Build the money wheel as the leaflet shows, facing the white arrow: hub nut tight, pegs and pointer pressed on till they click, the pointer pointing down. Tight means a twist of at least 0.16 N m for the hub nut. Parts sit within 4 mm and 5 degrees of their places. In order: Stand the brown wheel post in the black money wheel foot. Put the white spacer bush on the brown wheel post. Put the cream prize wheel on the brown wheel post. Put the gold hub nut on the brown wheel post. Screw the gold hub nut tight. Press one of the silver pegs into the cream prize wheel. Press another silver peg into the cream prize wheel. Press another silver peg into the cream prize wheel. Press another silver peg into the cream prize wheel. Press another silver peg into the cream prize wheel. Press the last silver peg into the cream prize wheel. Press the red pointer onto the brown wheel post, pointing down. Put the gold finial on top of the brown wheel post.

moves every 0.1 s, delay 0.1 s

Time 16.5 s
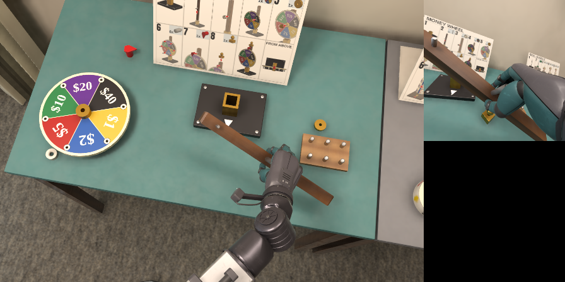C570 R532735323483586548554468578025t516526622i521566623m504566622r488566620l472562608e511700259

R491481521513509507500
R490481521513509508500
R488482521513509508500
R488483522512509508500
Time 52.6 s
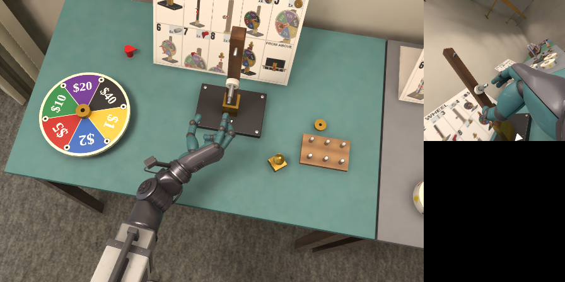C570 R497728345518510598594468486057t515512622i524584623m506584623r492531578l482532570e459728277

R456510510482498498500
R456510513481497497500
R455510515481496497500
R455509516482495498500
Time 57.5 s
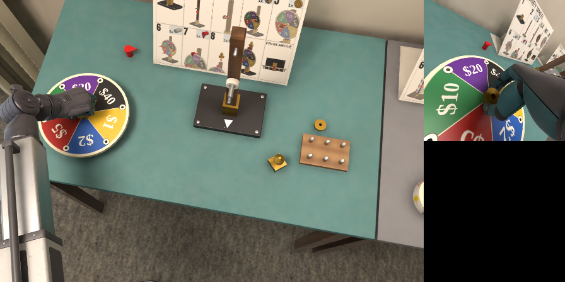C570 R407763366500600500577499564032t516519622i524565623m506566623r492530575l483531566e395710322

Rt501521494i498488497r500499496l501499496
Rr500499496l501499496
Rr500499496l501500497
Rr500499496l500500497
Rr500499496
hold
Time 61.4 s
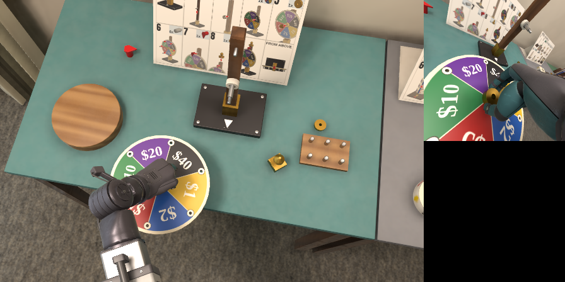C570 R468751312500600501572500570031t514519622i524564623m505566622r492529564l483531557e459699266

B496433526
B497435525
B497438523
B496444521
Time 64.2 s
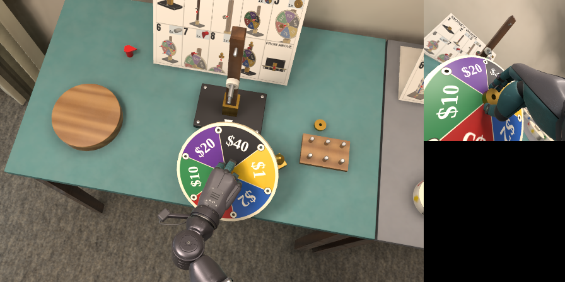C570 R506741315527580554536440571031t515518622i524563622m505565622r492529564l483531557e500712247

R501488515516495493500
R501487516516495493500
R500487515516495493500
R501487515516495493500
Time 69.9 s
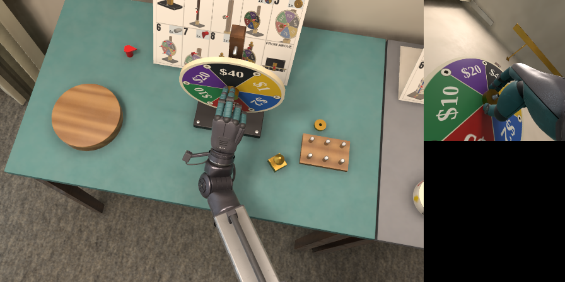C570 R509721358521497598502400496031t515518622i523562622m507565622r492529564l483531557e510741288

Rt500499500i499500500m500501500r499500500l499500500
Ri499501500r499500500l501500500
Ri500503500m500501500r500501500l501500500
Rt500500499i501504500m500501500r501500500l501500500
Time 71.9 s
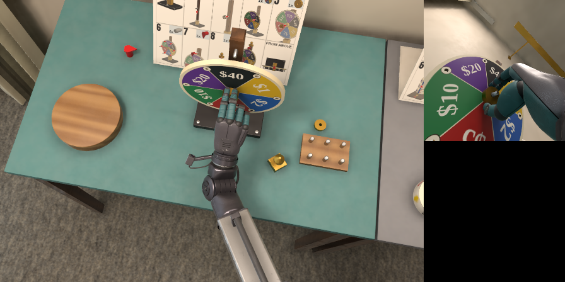C570 R510723357518499598503400499037t515518622i524569623m506570623r492532578l482532570e512742286

Rt501511498i499492499r500499496l502499496
Rt501512498i499489498m500491498r500499496l502499496
Rm500491498r500499496l502500496
Rr500499496l501499496
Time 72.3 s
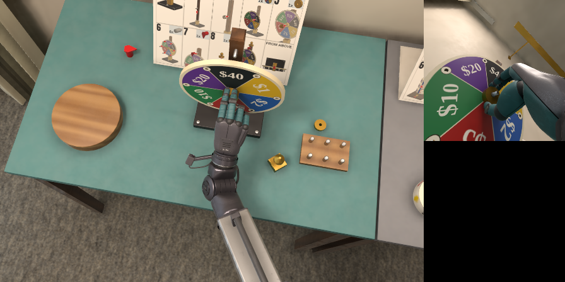C570 R510723357518499598503400498033t516520622i524568623m506569623r492530574l483531565e512742286

Rt500513497r500499496l501499496
Rr500499496l500500497
R501501500501500507500r500499496l500500498
R501501500503500515500t501513497r500499496l500500498
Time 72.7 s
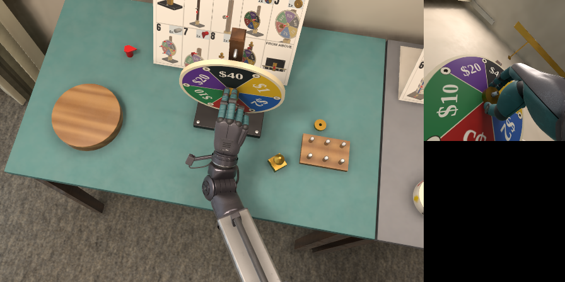C570 R510723357518499598504400498033t515520622i524568623m506569623r492529569l484530560e512742286

R501501500505500525500r500499496l500501498
R501501500506500533500
R500500501507500538500
R500500501508500541500r499501498l501500499
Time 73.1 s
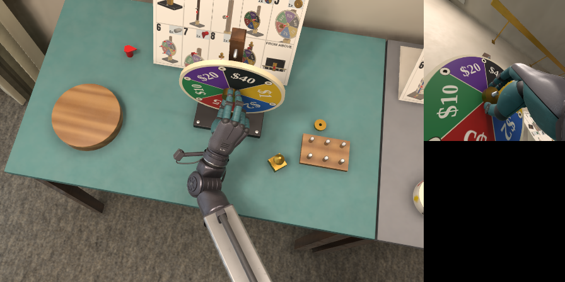C570 R510723357518499598544411491033t515520622i524568623m507569623r492528566l483531557e504741288

R500501501507500537500
R500501501505500531500
R500500501504501523500
R500500501503501515500
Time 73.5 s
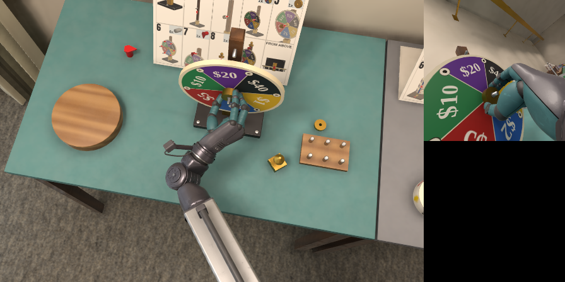C570 R510723357518499598582445484033t515520622i524567623m506568623r492529565l483531556e492735291

R500500501501500508500
Rt502511498i499492499m499493498r500500498l500500501
Rt501505499i499497499m500497499r500500499
Rt500499500i500501500m501500500r500500501l501500500
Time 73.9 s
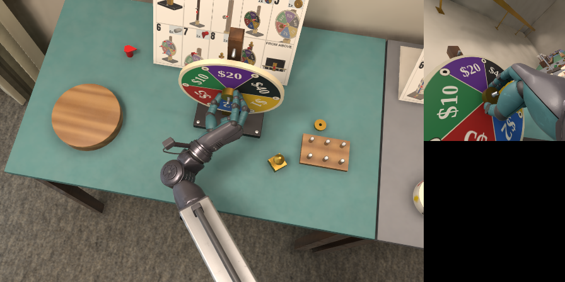C570 R510723357519499598587454483033t515520622i525567623m506569623r492529564l483531556e490732291

Rm500501500r500500501l501500500
Rt500499500
Rt500499500i500501500m500501500r500500499
Rt500497500i500502500m500502500
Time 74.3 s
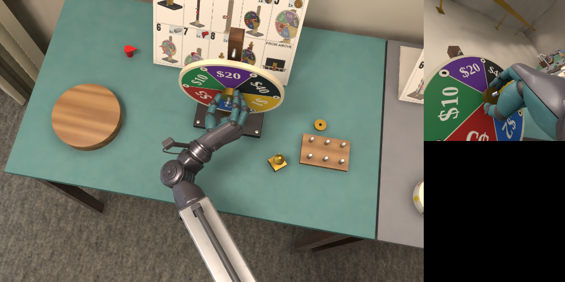C570 R510723357519499598587454483036t515519622i525569623m506571624r492529566l483531556e490732291

Rt500494500i500507499m500507499r500500502l500500502
Rt500492500i499512500m500512499r499501506l499500508
Rm500509499l499500507
Rt500498500m500504500l499501509
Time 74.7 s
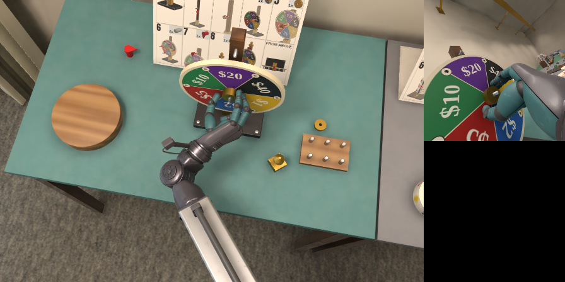C570 R510723357519499598587454483053t515512622i524579623m506581623r492529570l483530561e490732291

Rt500501500r500501503
Rt500502500r500501503l500501506
Rr500501503
Rr500501503
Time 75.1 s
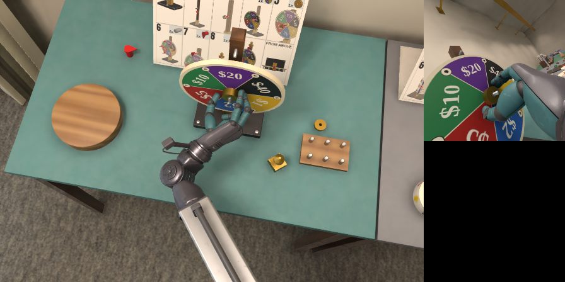C570 R510723357519499598587454483055t515513622i524582623m506582623r491531575l482531568e490732291

Rr500501502l501501502
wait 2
R499500488
R497500476500499500500t500501500i500502500m500498500
R499501472500496496500t500503500i500499500m500497500
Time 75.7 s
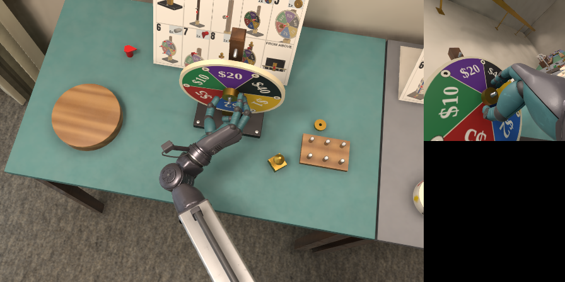C570 R509723354518499598587454483054t515513622i524582623m506582623r491532578l482532570e489732289

R503503475500492492500
R508505483500490490500i500499500
R511507490500488488500i500499500
R513509494500487487500
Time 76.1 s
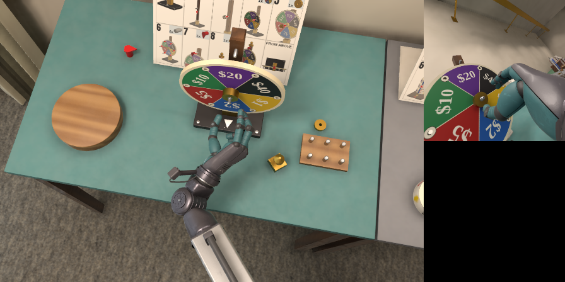C570 R510724344506498600582443494050t515516622i524582623m506580623r491532578l482532570e497735276

R515509495499487487500
R516509497499488487500
R518510498498488487500
R520511499497488487500
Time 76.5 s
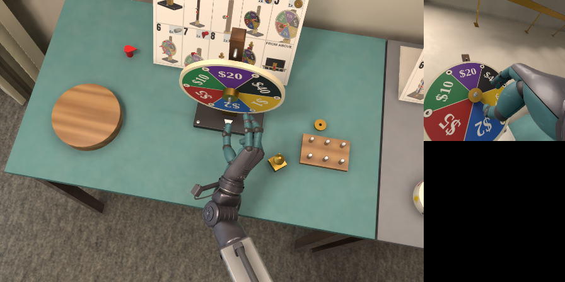C570 R516728342486500599568427509049t515516622i524581623m506579623r491532578l482532570e513740269

R521511499497488487500t500498500i500504500
R521511500497488487500t501503500i500502500m500497500r500499499
R522513500496488487500t500499500i500502499m500499500r500499500
R523513500496488487500t500501500i500499500
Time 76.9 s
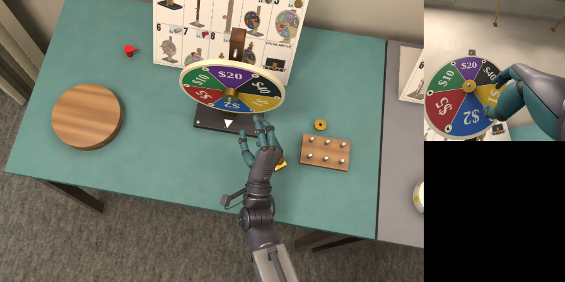C570 R524734341469509595549416524049t515517622i524584623m506578623r492531578l482532570e532743267

R524513501495488487500t500499500i500497500m500501500
R524513503494489487500i500499500
R523513505495489486500t500505499i500497500m500497499r500500498l500500499
R523513506495489486500t500500501i500501500m500501500r500501500l500501501
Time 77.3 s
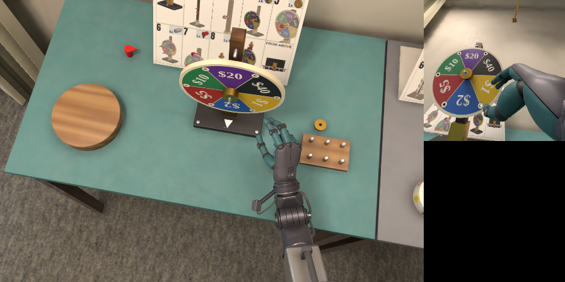C570 R534740342456523587526411537049t515516622i524582623m506578623r492531578l482532570e550743267

R523512506494490486500t500499500i500498500m500501500
R524511507493490486500t500502500i500499500m500499500r500500499l501500500
R523511508493490486500t500499500i500501500m500501500r500499500l501500500
R523510509494490486500i500499500
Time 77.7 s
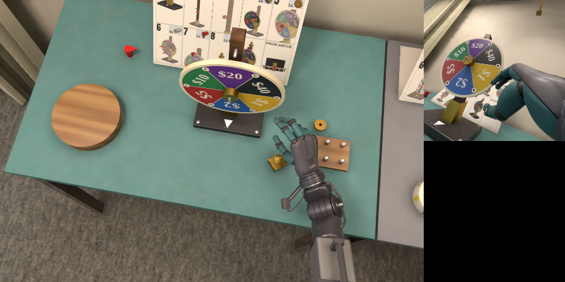C570 R543746344450540577500411547046t515518622i524580623m506578623r492532578l482532570e567741271

R522509509494490486500l500500501
R521509509492490486500
R521508509492490486500
R521508511492491486500
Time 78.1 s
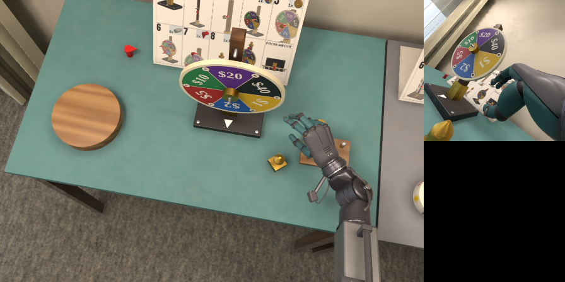C570 R553751348450558564474419553048t515516622i524580623m506579623r492531579l482532570e581736279

R521508512492491486500
R520507512491491487500
R519507511491491487500
R517506510491491487500
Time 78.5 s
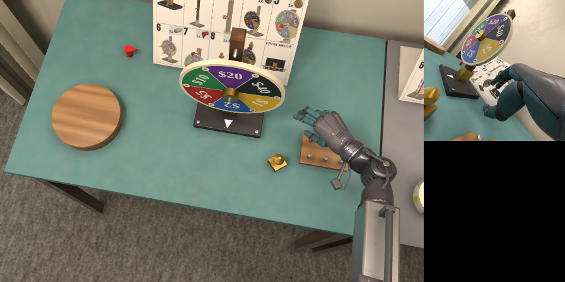C570 R562755352456575549451434557048t515516622i524579623m506579623r492531579l482532570e593730290

R517505509490491487500
R517505509490491487500
R515504509490492487500
R513505508490492487500
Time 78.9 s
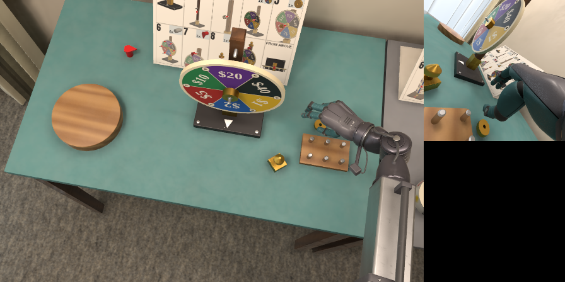C570 R570758355467589532431454556048t515516622i524579623m506579623r492531579l482532570e600722302

R511506508490491487500
R509507508490491487500
R508508507490492487500
R507509505490492488500
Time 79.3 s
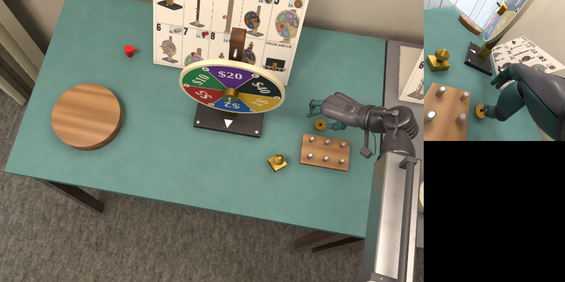C570 R576762358484598512416480551048t515516622i524579623m506579623r492531579l482532570e602714317

R505509504491492488500
R503508504493494490500
R502506503495496493500
R501503501497498497500
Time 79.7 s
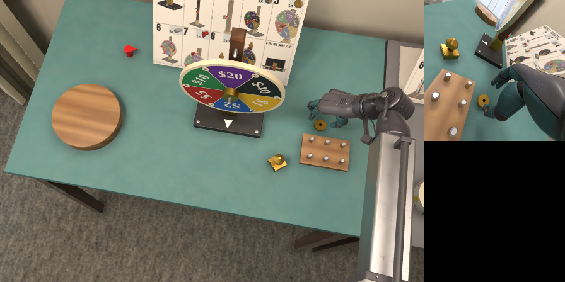C570 R578765359497600502410497544048t515516622i524579623m506579623r492531579l482532570e599713325

R500501500499499499500
hold
hold
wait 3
R498501500
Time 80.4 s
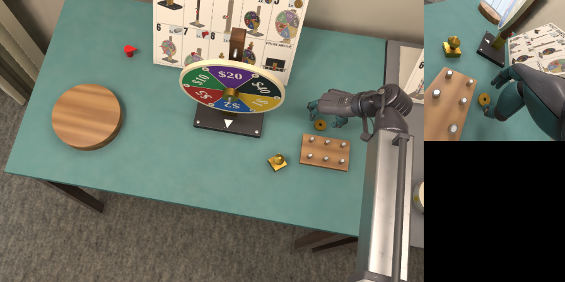C570 R578766359500600500410500543048t515516622i524579623m506579623r492531579l482532570e599712327

hold
hold
hold
R501511501t500503500i500499500m500497500
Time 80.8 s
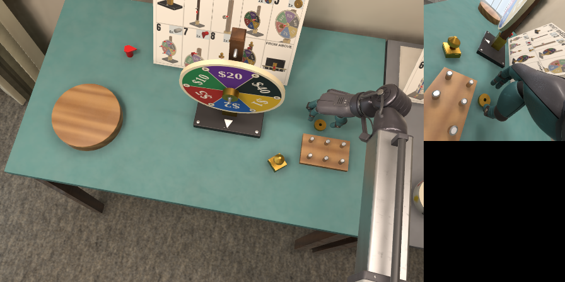C570 R578766359500600500410500543048t515516622i524579623m506579623r492531579l482532570e598713327

R502522500t500507500i500495500m500493500
R502524500t500510500i500492500m500490500
R501519500t500509500i500490500m500490500
R500511500t500510500i500489500m500490500
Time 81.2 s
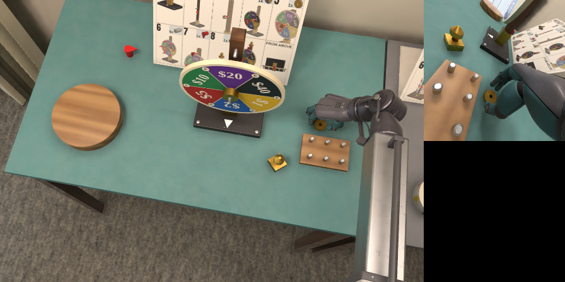C570 R578774359499600500410500543033t515524622i524573623m506571623r492531579l482532570e599719327

R500503500t500497500m500498500
Ri500493499m500501499
Rt500507498i500496499m500496498r500500499
Rt501517496i499495499m499492498r500499497l501500497
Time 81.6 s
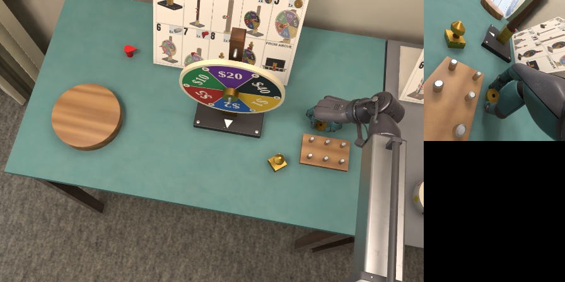C570 R578776359499600500410500543030t515522622i524564623m507569623r492531579l482532570e599722327

Rt502517496r500499496l502499496
Rt502517495i499494499m500492498r500499496
Rm500491497r500499496l502499496
Ri499492498r500499496l501499496
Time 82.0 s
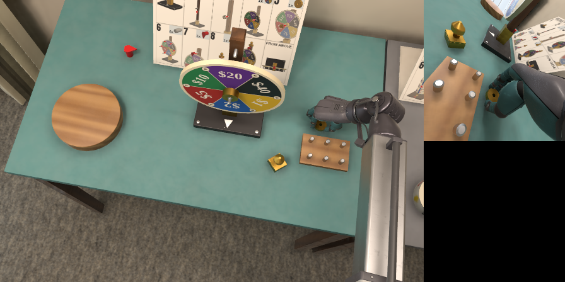C570 R578776359499600500410500543026t515526622i524565623m506568623r492530575l483531566e599722327

Rr500499496l501499496
Rr500499496l501499496
Ri499493499r500499496
R500498501t501516496r500499496l500500498
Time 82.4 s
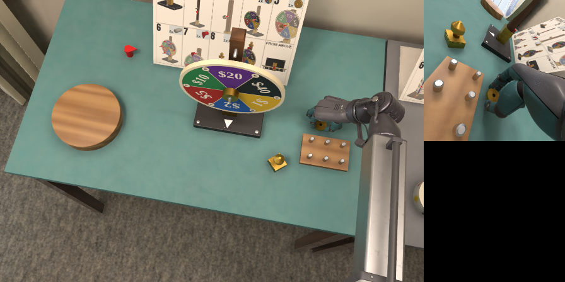C570 R578776359499600500410500543026t516526622i524565623m506568623r492529570l484530561e599722327

R501489501r500499496
R501478500501500500500
R497473498506500500500r500500497l500501499
R493473496512499501500t501517495m500491497r500500497
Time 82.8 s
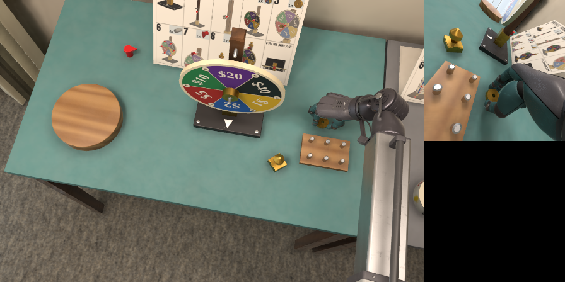C570 R578770359500600502410499543026t515525622i524564623m506567623r492528567l483530559e599717326

R489478494516498501500t501519494i499492498m500490496l500501499
R486484493518498501500t501521493i499491498m500489496r500501498
R483489492518499502500t501522493i498491498m499488496r500501498
R480491491518499502500
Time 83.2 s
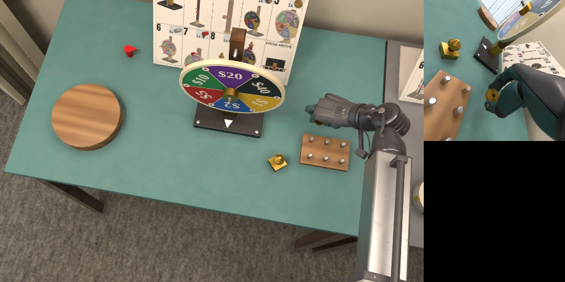C570 R573760357497596526409487539026t515525622i524564623m507567623r492528565l483531557e595712314

R477494490519499501500t502522493r499501498l501500500
R474496489519499501500
R472495487518499501500
R471494487518499500500
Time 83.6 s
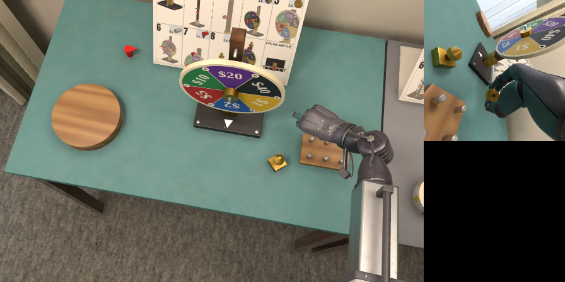C570 R562757353495585552409475532025t515526622i523565623m506567623r492529564l483531557e587715299

R469492487519499499500
R469490486519500499500
R466487487519501499500
R463485488518501498500
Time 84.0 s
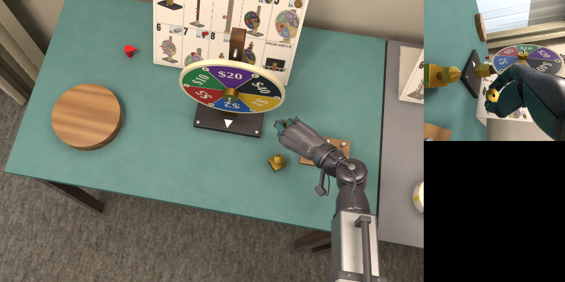C570 R548752348496567574408468524025t515526622i523565623m506567623r492529564l483531557e575719284

R462482489518502497500
R462480491518502497500
R461478492518502496500
R461475494518503495500
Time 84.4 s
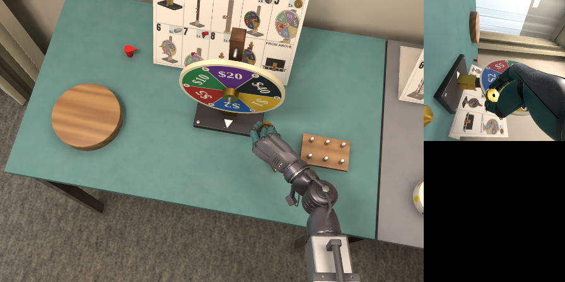C570 R531743344501544590408466518025t515526622i523565623m506567623r492529564l483531557e560721272

R461472497518503494500
R463470500518503494500
R468473506518504494500
R474479511516504494500t500521493m500487495
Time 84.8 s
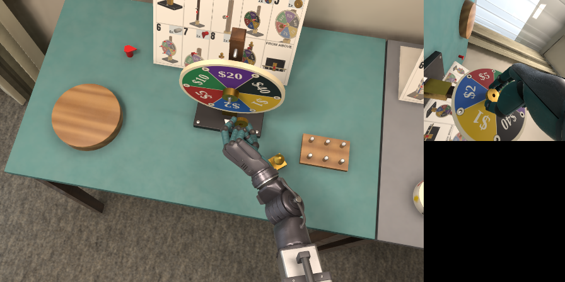C570 R515730343509519598406470514025t515526622i523565623m506567623r492529564l483531557e543719266

R483486512513504495500
R491491510510503496500
R497496506
hold
